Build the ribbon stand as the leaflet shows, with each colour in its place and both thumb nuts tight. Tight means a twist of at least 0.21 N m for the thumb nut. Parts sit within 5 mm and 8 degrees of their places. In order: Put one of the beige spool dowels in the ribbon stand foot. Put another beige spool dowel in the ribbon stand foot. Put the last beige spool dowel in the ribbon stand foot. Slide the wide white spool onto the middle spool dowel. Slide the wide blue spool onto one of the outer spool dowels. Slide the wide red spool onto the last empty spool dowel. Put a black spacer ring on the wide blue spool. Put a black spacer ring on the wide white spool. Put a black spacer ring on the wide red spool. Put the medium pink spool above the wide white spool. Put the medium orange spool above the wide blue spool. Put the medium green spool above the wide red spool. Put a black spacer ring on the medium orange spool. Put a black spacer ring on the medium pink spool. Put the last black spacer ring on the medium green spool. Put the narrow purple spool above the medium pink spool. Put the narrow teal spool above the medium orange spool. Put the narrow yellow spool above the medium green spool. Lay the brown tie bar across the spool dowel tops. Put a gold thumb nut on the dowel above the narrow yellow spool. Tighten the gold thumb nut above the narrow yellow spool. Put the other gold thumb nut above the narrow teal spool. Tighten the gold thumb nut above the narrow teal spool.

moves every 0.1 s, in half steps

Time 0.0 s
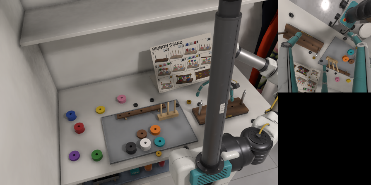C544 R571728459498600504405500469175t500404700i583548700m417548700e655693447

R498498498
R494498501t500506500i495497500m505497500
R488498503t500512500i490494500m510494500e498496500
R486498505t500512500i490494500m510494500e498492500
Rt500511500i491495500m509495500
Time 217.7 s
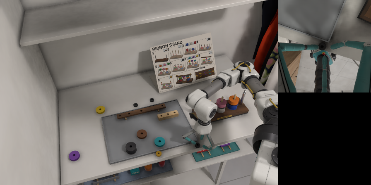C544 R565784432501600496599500513042t500472668i524514667m476513667e622715498

R490512497500522500500
R488522496500524500500
R491528498500518500500
R495526496500510500500
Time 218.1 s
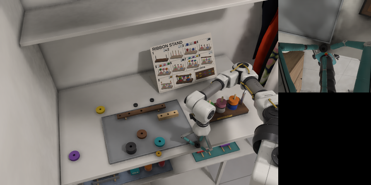C544 R563788431501600496600499502042t500472668i524514667m476513667e621717498

R500518497
hold
hold
hold
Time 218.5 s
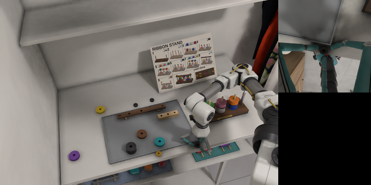C544 R563790431500600496600500500042t500472667i524514667m476513667e621718498

R500500500t500505500i496498500m504498500
R499500504
Rt500505500i496498500m504498500
Rt500504500i496498500m504498500
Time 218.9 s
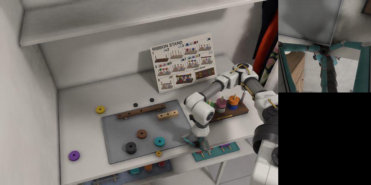C544 R563790432500600496600500500032t500478667i520511667m481511667e621717498

Rt500504500i496498500m504498500
Rt500504501i496498501m504498501
Rt500504501i496498501m504498501
Rt500500501i500499500m501500500
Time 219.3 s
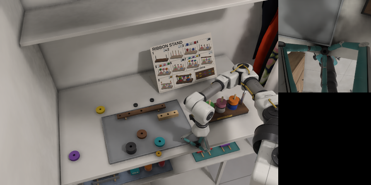C544 R563790432500600496600500500024t500482668i516510668m484509668e621717498

Rt500502498i497498497m503498497
Rt500504497i494496496m506496496
Rt500506497i492496496m508495496
hold
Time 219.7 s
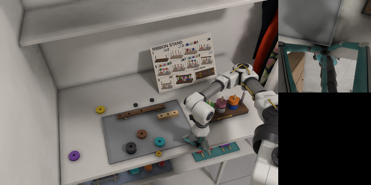C544 R563790432501600496600499500022t500483666i515509667m485509667e621717498

Rm507496496
hold
R500492497
R504484501
R521468515
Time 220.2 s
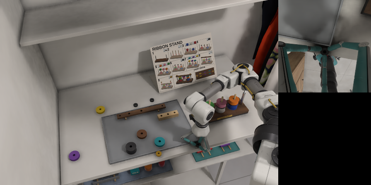C544 R563789432501600496600499500022t500483666i515509667m485509667e621717498

R543456535
R570444557500502500500
R587438571
R596434578
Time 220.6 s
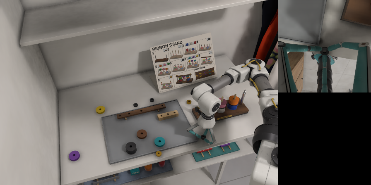C544 R572782440500600496600500499022t500483666i515509667m485509667e638710498

R599434581
R601434582
R601434582
R600434584501502498500
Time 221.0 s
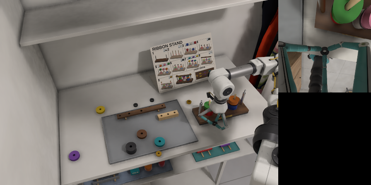C544 R589771454500600495600500499022t500483666i515509667m485509667e667698489

R600432584e645448401
R600432584e629462399
R601432582e610474399
R601434582
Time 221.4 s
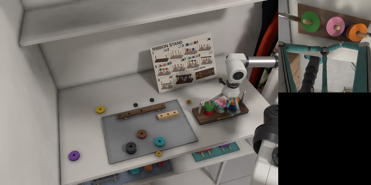C544 R605760469500600496600500498022t500483666i515509667m485509667e690691473

R598440579
R587450571
R570464557
R548480536
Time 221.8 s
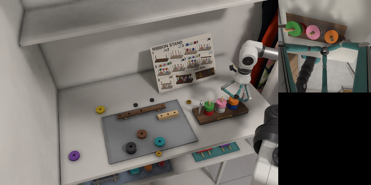C544 R620752481500600496600500498022t500483666i515509667m485509667e701688460

R526492521
R512500507
R504502501
hold
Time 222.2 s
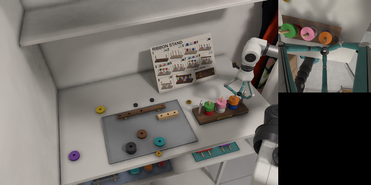C544 R623751484501600496600499498022t500483666i515509667m485509667e702687458

hold
hold
R497498507e498508506
R492498519
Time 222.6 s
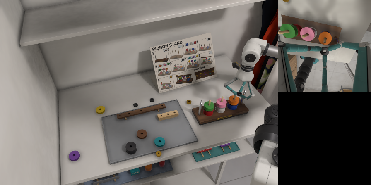C544 R623752485501600496600499498022t500483666i515509667m485509667e702687458

R489500527
R490504528500502500500
R492510519
R496514512
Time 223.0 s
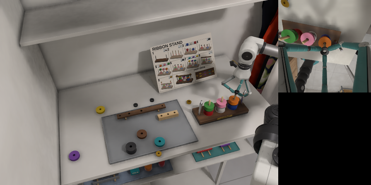C544 R621752489501600496600499498022t500483666i515509667m485509667e700688461

R498518506
R500518500502500501500
R500516497
R500514497
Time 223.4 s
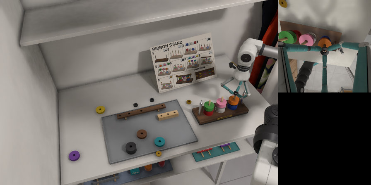C544 R621756490500600496600500498022t500483666i515509667m485509667e700688461

R500508497i493498497
R500504497
hold
hold
hold
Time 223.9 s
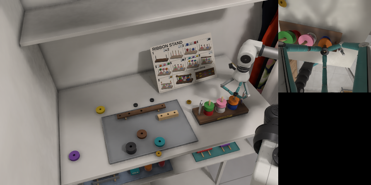C544 R621757490500600496600500498022t500483666i515510667m485509667e700688461

R500514500
R499532502
R499544502
R500544500t500503498i495497498m506497497e500506500
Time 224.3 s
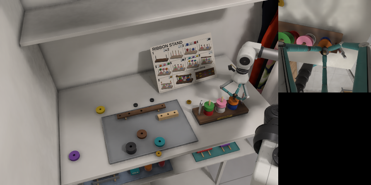C544 R621761490500600496600500498022t500483666i515510667m485509667e700688462

R501532498t500501499i498499499m502499499
R500518497t500499500i500501500m499500500
R500506497t500499500i501501500m499501500
Rt500498500i502501500m499501500
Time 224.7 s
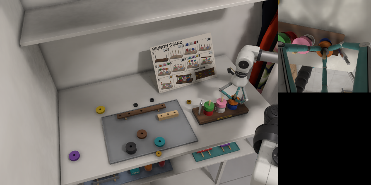C544 R621766491500600496600500498025t500482666i516510667m483510667e700689462

Rt500497500i502501500m498501500
Rt500494500i505503500m495503500
Rt500492501i505503500m493504500
Rt500492501i504502500m494503500
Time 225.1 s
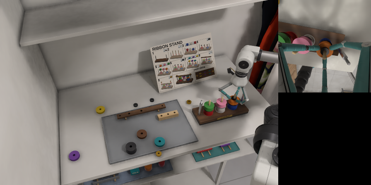C544 R621766491500600496600500498036t500476666i521513667m479513667e700689462

Rt500494502m496502501
hold
Rt500502499i498498499m502499499
Rt500507497i495496498m506497498
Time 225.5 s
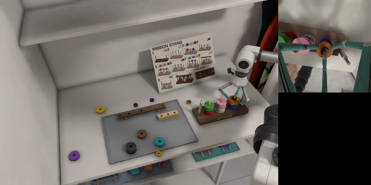C544 R621766491500600496600500498042t500471668i522513667m476514667e700689462

Rt500509497i493495497m509495497
R500492497t500500501i503502501m499500501
R501476496
R501448496500498500500
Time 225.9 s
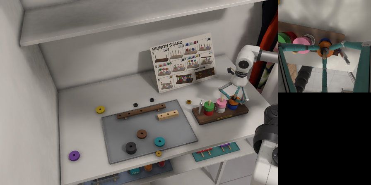C544 R621766491500600496600500498034t500476666i520511666m480511666e700689462

R500420497500494500500i502501501
R496396499500488500500e490504512
R478400508500484500500t500499501m499501501
R449426525500482500500t500499500i501500500
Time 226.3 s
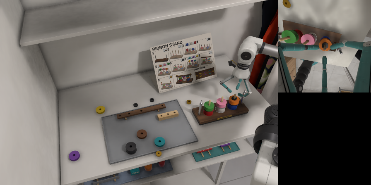C544 R620751491500600496600500503040t500474667i523513667m477513667e699689463

R422468542498482499500t500499500
R406508552498482499500
R403534555501482498500
R406544555503482500500
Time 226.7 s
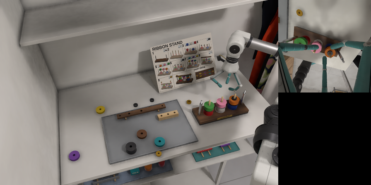C544 R607749500501600495599500513042t500473667i524513667m476514668e686691477

R416544550503484500500
R429536540
R450526526
R473512514502498501500
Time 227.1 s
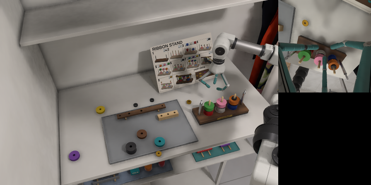C544 R594756508502600496598499520042t500473667i524513667m476514668e674695485

hold
R498498499
hold
hold
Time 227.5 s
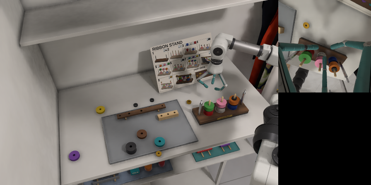C544 R593757509501600496598499521042t500473667i524513667m476514668e673695486

B500499505
B502498518
B503495536
B505493551
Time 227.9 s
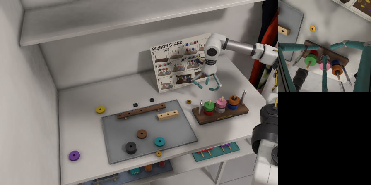C544 R582757508502600496596499528042t500473667i524513667m476514668e666695490

B505492560
B506493561
B505494553
B504495539
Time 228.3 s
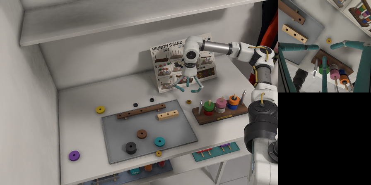C544 R556757506503600496590499543042t500473667i524513667m476514668e641695502

B502497520
hold
hold
hold
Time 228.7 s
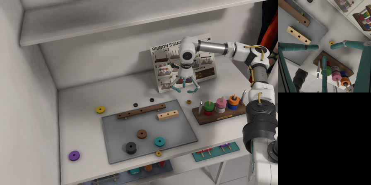C544 R553757505502600497589499545042t500473667i524513667m476514668e636695503

hold
R478512507500496500500
R453526514500492500500
R425544523500486500500
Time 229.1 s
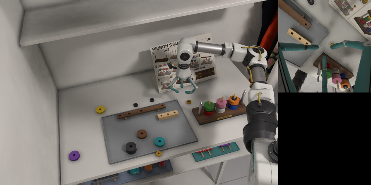C544 R549760507503600497588499547042t500473667i524513667m476514668e633696504

R407552526500482500500
R400556529501478502500
R395558530501476502500
R395560533503474500500
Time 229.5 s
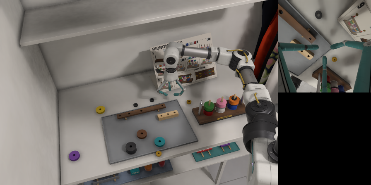C544 R533769512503600496582500557042t500473667i524513667m476514668e618702507

R395560533503474500500
R398558530501476502500
R404556528501478502500
R421546524502482503500
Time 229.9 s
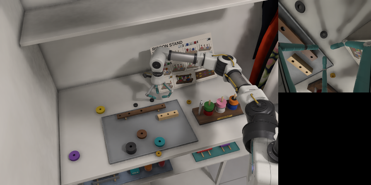C544 R518778518504600496574499567042t500473667i524513667m476514668e600709506

R437536519
R459522512504494502500
R475512506
R487506502e483498497
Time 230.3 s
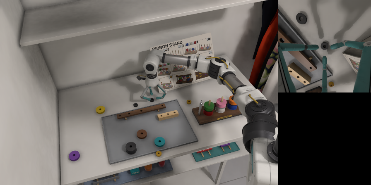C544 R509784521504600498570499571042t500473667i524513667m476514668e591711505

hold
R497498500
hold
hold
hold
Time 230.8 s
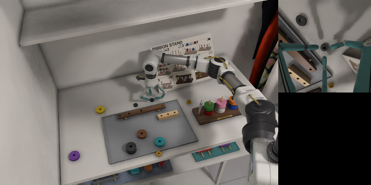C544 R508784522503600498570499571042t500473667i524513667m476514668e591710505

R500516497
R499532498
R499536498
R496524498
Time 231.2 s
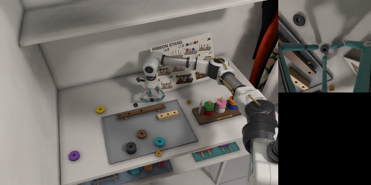C544 R507788522503600498570499571042t500473667i524513667m476514668e590712504

hold
R500502497
hold
hold
Rt500505500i496498500m505497499
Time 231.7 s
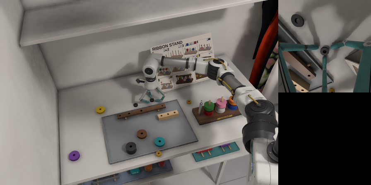C544 R507790522503600498570499571042t500473667i524513667m476514668e590712504

R500502497
Rt500505500i496498500m505497500
Rt500504500i496498500m504498500
Rt500504500i496498500m504498500
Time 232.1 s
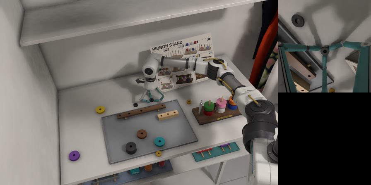C544 R507790522503600498570499571029t500479667i519511667m482510667e590713504

Rt500504501i496498500m504498500
Rt500504501i496498500m504498500
R503498498t500500501i498499499m502499499
R504494499t500502498i495497497m504497497
R508486497t500504496i493495495m507496495
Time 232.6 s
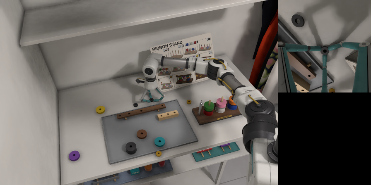C544 R507790522503600498571499571023t500482667i516509667m485509667e590713504

R527474490t500505497i493496496
R553460481
R585452470m506497497
R606448462
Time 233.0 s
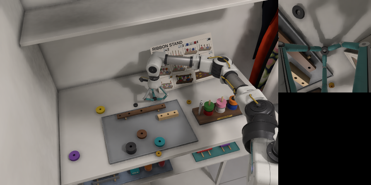C544 R514785520503600499570499571022t500483666i516509667m486508666e597710506

R618446458
R622444457497500500500
R624444456
R626444455
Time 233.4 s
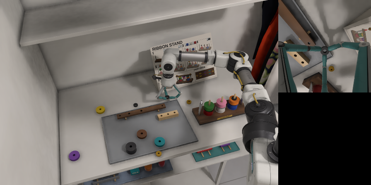C544 R531778514502600499570499571022t500483666i516509667m486508666e618704507

R624444456
R624446456
R623446454
R623446454
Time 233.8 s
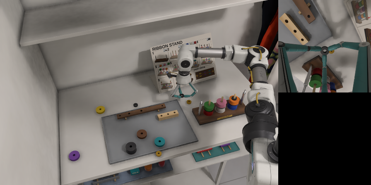C544 R554768507502600498570499571022t500483666i516509667m486508666e638695503

R623446454e618452448
R624446456e617456439
R626446455e621462428
R627448456
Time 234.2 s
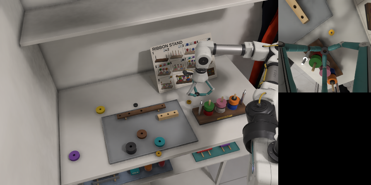C544 R574760500503600498570499571022t500483666i516509667m486508666e658687493

R627446456
R625448458
R624452456e608482391
R622460457e602494385
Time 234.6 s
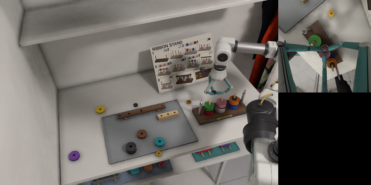C544 R595751493503600498570499571022t500483666i516509667m486508666e678681477

R606478462
R582498470
R549510482
R523514491
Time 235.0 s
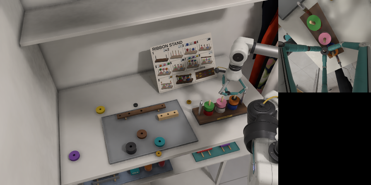C544 R610750488503600498570500571022t500483666i516509667m486508666e690682461

R508510497
R502506499
hold
hold
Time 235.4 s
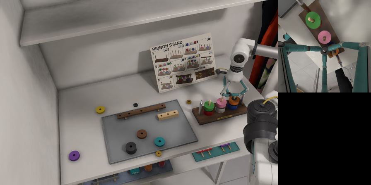C544 R611751488503600497570500571022t500483666i516509667m486508666e691682460

R499500498
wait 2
R500498497
hold
Ri493496496m506498498
